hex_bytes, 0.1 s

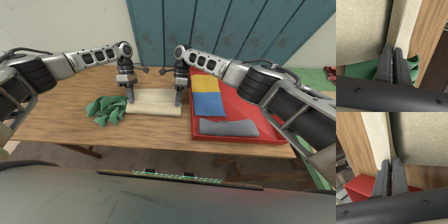R 45 426 317, -9 83 -56, 2 56 83, 4. L -173 424 333, 5 82 -57, -8 -56 -82, 4. Base. Head 5 58. Camera 1270, 0 85 53, 100 0 0

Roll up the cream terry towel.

7F882D81D86C80E802F547FC7D48187A28037F5F53800800800800800
